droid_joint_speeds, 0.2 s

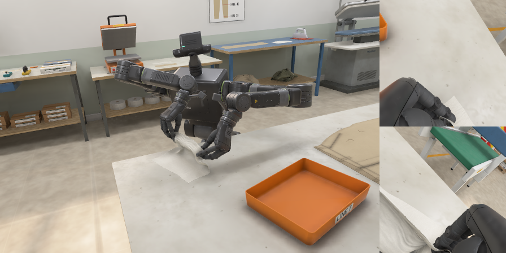R joints 131 1 -97 100 -101 99 -59, 481 65 925, 10 1 -100, 91 -41 8, 0, tips 16 42 125, 23 50 125, 6 46 126, -13 47 122, -28 49 109. L joints 123 65 -99 107 90 -58 105, 581 230 931, 16 -77 -62, -72 -52 45, 0, tips 17 -45 125, 25 -55 127, 4 -51 125, -13 -47 121, -28 -48 109. Torso joints 142. Camera 1380 584 1407, -83 -41 -39, -42 91 -6

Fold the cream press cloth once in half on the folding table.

[-0.14, 0.17, -0.07, -0.14, -0.02, -0.12, -0.15, 1.00, 0.000, 0.000, 0.000, 0.000, 0.000, 0.000, 0.000, 0.000, 0.000, 0.000, 0.000, 0.000, 0.000, 0.000, 0.000, 0.05, -0.63, -0.08, -0.46, -0.04, -0.56, 0.20, 1.00, 0.000, 0.000, 0.000, 0.000, 0.000, 0.000, 0.000, 0.000, 0.000, 0.000, 0.000, 0.000, 0.000, 0.000, 0.000, 0.000]
